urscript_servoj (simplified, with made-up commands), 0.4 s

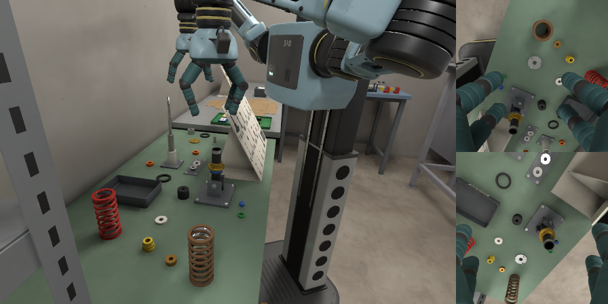R joints 147 38 -128 119 -50 75 56, 376 -137 393, 0 0 -100, -100 -8 0, 112, tips 19 -66 131, 19 66 131, -19 66 131, -19 -66 131. L joints 105 67 -84 116 -75 105 47, 402 264 395, 0 0 -100, 100 -8 0, 55, tips 19 36 131, 19 -36 131, -19 -36 131, -19 36 131. Torso joints 741. Base. Camera 522 731 511, -29 -87 -40, -95 30 3
right: servoj([2.5741, 0.6624, -2.2329, 2.0794, -0.8777, 1.3118, 0.9783])
right: rq_move(0)
right: set_thumb([0.019, -0.066, 0.131])
right: set_index([0.019, 0.066, 0.131])
right: set_middle([-0.019, 0.066, 0.131])
right: set_ring([-0.019, -0.066, 0.131])
left: servoj([1.8403, 1.1649, -1.4596, 2.0327, -1.3114, 1.8361, 0.8289])
left: rq_move(129)
left: set_thumb([0.019, 0.036, 0.131])
left: set_index([0.019, -0.036, 0.131])
left: set_middle([-0.019, -0.036, 0.131])
left: set_ring([-0.019, 0.036, 0.131])
set_torso([0.741])
set_base([0.000, 0.000, 0.0000])

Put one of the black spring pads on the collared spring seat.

right: servoj([2.3647, 0.6751, -2.2488, 2.0254, -1.0644, 1.2362, 0.9724])
right: rq_move(45)
right: set_thumb([0.019, -0.054, 0.131])
right: set_index([0.019, 0.054, 0.131])
right: set_middle([-0.019, 0.054, 0.131])
right: set_ring([-0.019, -0.054, 0.131])
left: servoj([1.8403, 1.1639, -1.4596, 2.0316, -1.3113, 1.8363, 0.8287])
left: set_thumb([0.019, 0.035, 0.131])
left: set_index([0.019, -0.035, 0.131])
left: set_middle([-0.019, -0.035, 0.131])
set_base([0.000, 0.000, 0.0002])
